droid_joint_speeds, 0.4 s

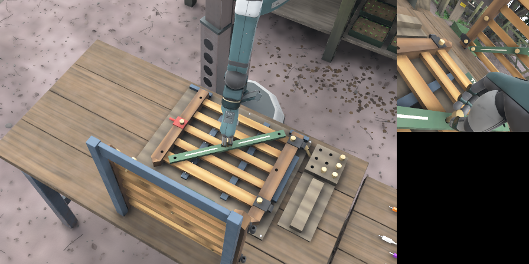R joints 60 53 104 -14 0, 360 -495 91, 0 0 -100, 49 -87 0, 12, tips 15 34 125, 24 59 125, 6 62 125. Torso joints 797. Base. Camera 846 -1114 1397, -38 37 -85, 70 72 0

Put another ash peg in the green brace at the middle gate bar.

[0.00, 0.04, -0.02, -0.03, 0.00, 1.00, 0.000, 0.016, -0.007, 0.001, -0.008, -0.001, 0.000, -0.006, -0.003, 0.000, 0.000, 0.000, 0.000]
